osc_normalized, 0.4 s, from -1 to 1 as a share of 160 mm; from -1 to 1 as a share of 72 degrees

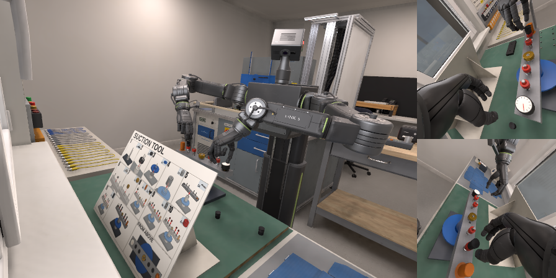R 452 -174 1024, 0 0 -100, 41 91 0, 26, tips 13 20 105, 20 59 106, 5 59 105, -8 34 55, -18 32 50. L 491 71 1013, -2 -1 -100, -76 65 1, 30, tips 12 -18 104, 20 -60 106, 5 -60 105, -8 -34 55, -18 -33 50. Base. Camera 998 533 1273, -66 -70 -27, -74 67 8

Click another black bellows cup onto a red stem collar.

[0.485, -0.127, 0.120, -0.002, -0.003, -0.088, 0.36, 0.000, 0.000, 0.000, 0.000, 0.000, 0.000, 0.000, 0.000, 0.000, 0.000, 0.000, 0.000, 0.000, 0.000, 0.000, 0.097, 0.118, -0.507, 0.003, -0.008, -0.018, 0.27, 0.000, 0.000, 0.000, 0.000, 0.000, 0.000, 0.000, 0.000, 0.000, 0.000, 0.000, 0.000, 0.000, 0.000, 0.000, 0.000, 0.000, 0.000]
